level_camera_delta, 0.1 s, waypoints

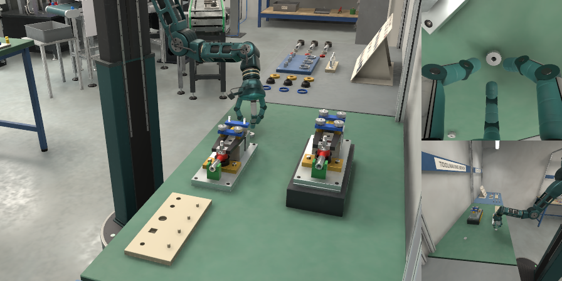R 134 638 1492, 1 100 -1, -7 1 100, 35, tips 0 -26 152, 23 13 152, -22 13 152. Base. Camera 699, -1 43 90, 100 2 0

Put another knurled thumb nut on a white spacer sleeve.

R498522502502500502499t500500500i500500500m500500500 B500500500
